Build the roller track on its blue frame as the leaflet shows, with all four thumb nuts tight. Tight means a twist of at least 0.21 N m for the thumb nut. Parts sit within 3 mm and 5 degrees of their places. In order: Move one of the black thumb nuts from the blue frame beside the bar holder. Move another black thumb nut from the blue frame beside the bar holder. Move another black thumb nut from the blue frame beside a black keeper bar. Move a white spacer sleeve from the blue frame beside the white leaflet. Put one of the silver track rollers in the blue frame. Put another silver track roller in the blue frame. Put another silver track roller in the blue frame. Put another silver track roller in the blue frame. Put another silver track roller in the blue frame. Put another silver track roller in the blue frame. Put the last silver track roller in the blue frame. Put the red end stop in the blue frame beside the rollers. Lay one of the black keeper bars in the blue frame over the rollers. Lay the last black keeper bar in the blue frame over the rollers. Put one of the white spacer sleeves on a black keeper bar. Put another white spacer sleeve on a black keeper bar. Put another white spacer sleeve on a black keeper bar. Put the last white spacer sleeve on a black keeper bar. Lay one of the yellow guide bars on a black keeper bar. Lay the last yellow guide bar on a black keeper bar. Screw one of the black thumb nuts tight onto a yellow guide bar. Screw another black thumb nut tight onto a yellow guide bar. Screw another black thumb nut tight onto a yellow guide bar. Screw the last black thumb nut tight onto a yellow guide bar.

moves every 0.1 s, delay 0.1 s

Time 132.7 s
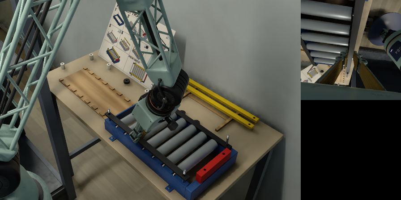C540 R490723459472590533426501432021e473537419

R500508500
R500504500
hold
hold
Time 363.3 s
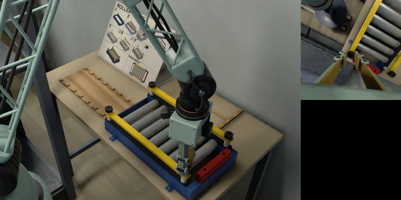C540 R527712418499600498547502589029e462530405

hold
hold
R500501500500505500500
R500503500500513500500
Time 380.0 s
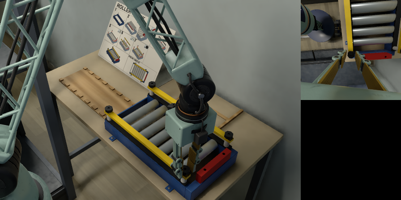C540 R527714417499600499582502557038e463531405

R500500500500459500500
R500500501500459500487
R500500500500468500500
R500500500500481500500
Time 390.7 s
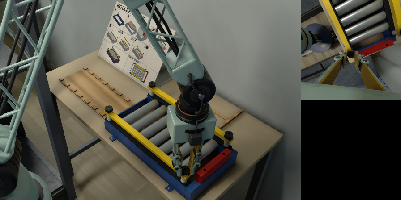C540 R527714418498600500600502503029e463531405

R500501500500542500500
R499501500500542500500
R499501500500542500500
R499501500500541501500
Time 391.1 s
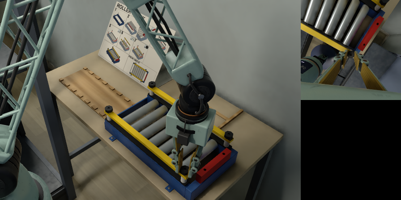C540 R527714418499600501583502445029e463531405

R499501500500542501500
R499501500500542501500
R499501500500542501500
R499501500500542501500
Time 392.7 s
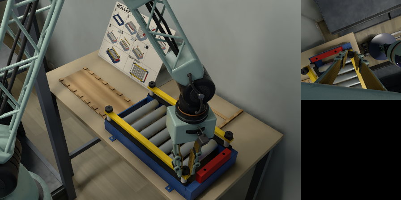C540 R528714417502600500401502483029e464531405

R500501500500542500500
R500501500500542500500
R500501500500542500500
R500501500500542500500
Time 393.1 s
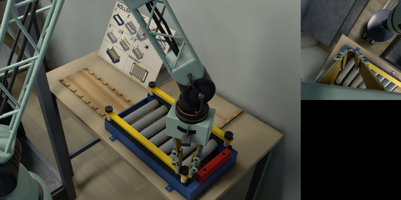C540 R528714417502600499410502544029e464531405

R500501500500542500514
R500501500500533500509
R500501500500519500500
R500500500500508500500
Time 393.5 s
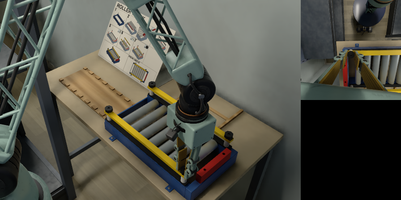C540 R527714417501600499448502585032e464531405

hold
hold
hold
hold
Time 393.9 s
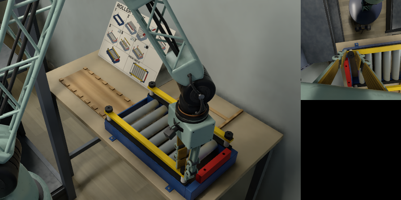C540 R527714417501600499454502589038e464531405

hold
R500501500500483500500
R500501500500466500500
R500500500500458500500
R500500500500457500500
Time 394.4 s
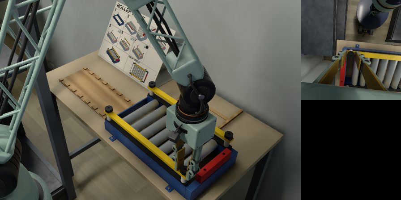C540 R527715417501600499424502565038e464531406

R500500500500458500500
R500500500500458500500
R500500500500458500500
R500500500500458500500
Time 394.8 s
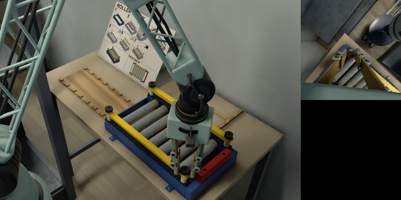C540 R528715417502600500400502508038e464531406

R500500500500458500500
R500499500500458500500
R500500500500458500500
R500500500500458500500
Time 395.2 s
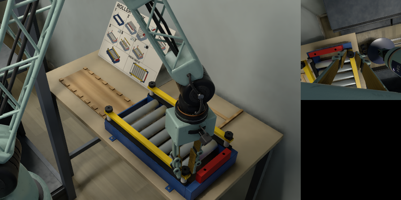C540 R528715418502600501414502449038e464531406

R500500500500458500500
R501500500500459501500
R501500500500459501500
R500500500500458500500
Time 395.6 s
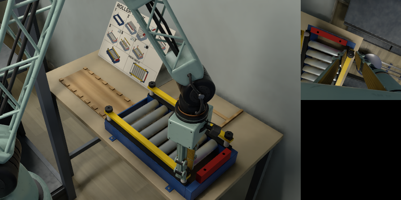C540 R528715418500600501452501412038e464531406

R499500500500458500500
R500500500500458500500
R500500500500458500500
R499500499500458500500
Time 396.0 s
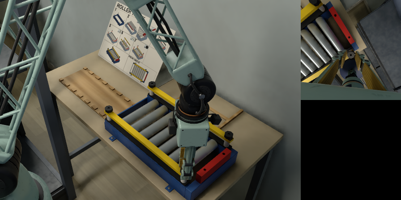C540 R528715418499600501512502401038e464531406

R500500500500458500500
R501500500500458500500
R500500500500458500500
R500500500500459500500
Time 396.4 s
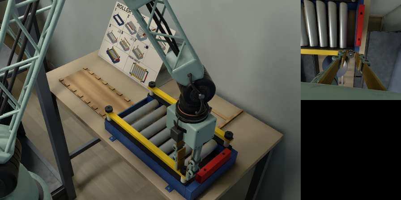C540 R528714418499600501567502426038e464531406

R500500500500458500500
R500500500500458500500
R500500500500458500500
R500500500500458500500
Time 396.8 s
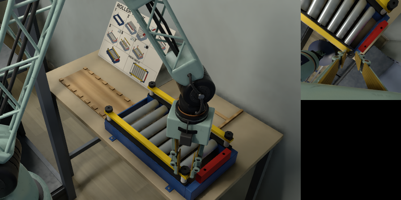C540 R527715418498600500599502486038e464531406

R500500500500458500500
R500500500500459500500
R500500500500459500500
R500500500500458500500
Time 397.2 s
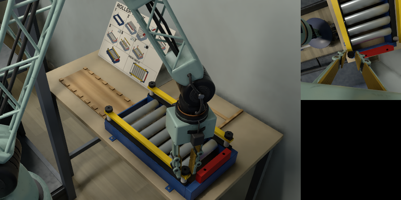C540 R527715418499600499589502545038e464531406

R500500500500458500500
R500500500500458500500
R500500500500458500500
R500500500500458500483
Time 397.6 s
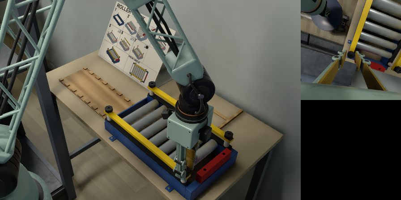C540 R527715417500600498546502589038e464531406

R501500500500467501500
R500500500500481501500
R500500500500492500500
hold
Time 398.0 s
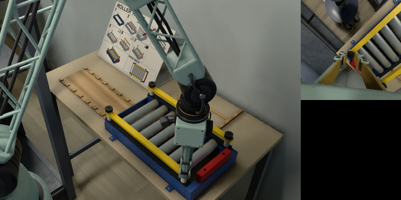C540 R527715417499600498515502599028e464531406

hold
R500500500500518500490
R500500500500534500500
R500500500500542500500
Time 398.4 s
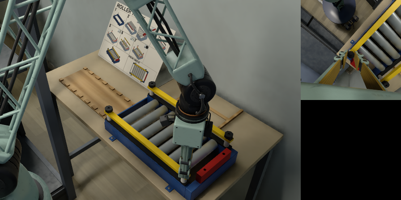C540 R527715418499600498537502593028e464531406

R500500500500542500500
R500500500500542500500
R500500500500542500500
R500500500500541500500
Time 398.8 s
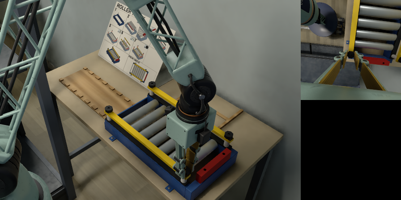C540 R527715418498600499580502560028e464531405

R499500500500541500500
R499500500500542500500
R499500500500542500500
R499500500499542500500
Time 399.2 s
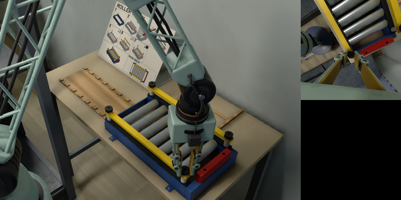C540 R527715418498600500600502503028e464531405

R499500500499542500500
R499500500500542500500
R499500500500542500500
R499500500500542500500
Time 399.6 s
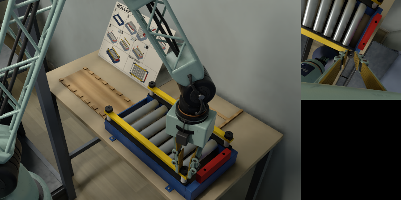C540 R527715418498600501584502445028e464531405

R499500500500541500500
R499500500500541500500
R499500500500542500500
R499500500500542500500
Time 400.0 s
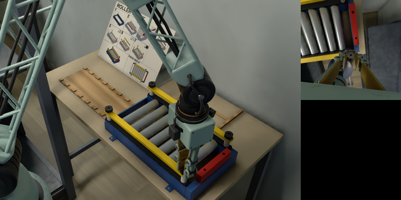C540 R528715418499600502530502405028e464531405

R499500500500542500500
R499500500500542501500
R499500500500539501500
R499500500500533500500
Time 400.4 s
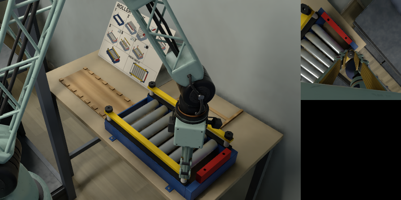C540 R528715418500600502477502403028e464531405

R499500500500528501500
R499500500500526501500
R499500500500526501500
R499500500500526501500
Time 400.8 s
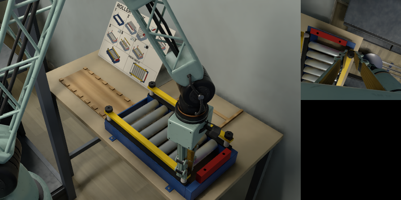C540 R528715418501600502440502420028e464531405

R499500500500527501500
R499500500500527501500
R499500500500523501500
R499500500500517501500
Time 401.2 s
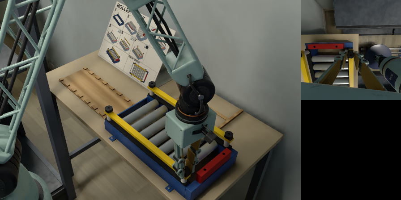C540 R528715418502600501413502450028e464531405

R500500500500495500500
hold
hold
hold
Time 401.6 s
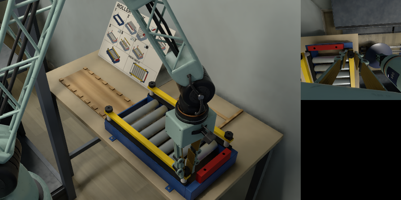C540 R528715418502600501415502448028e464531405

hold
R500500500500505500500
R500499500500510500500
R500500500500509500500
R500500500500505500500
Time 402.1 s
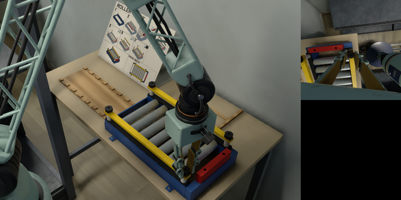C540 R528715418502600501411502454028e464531405

hold
hold
R500500500500502500514
R500500500500502500510
hold
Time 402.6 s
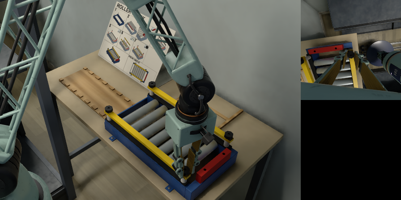C540 R528715417502600501410502456035e464531405

hold
hold
hold
R500494501
R500486501
